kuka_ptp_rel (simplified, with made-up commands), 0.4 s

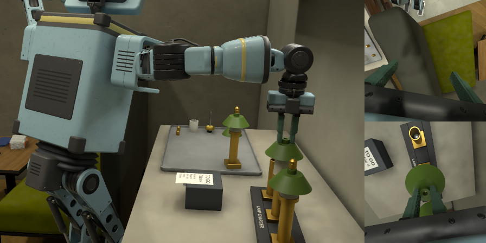R joints 95 136 -79 78 -81 93 -82, -25 -778 1080, 0 0 -100, 44 -90 0, 21. L joints 4 139 37 119 138 -79 46, 353 249 1213, 0 0 -100, 0 100 0, 110. Torso joints 471. Base. Camera -955 -1035 1382, 81 51 -28, 54 -84 4

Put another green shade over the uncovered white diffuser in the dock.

R: PTP_REL {A1 0.43, A2 0.17, A3 -0.89, A4 0.43, A5 -0.14, A6 -0.66, A7 0.12}
R: GRIP(15.4)
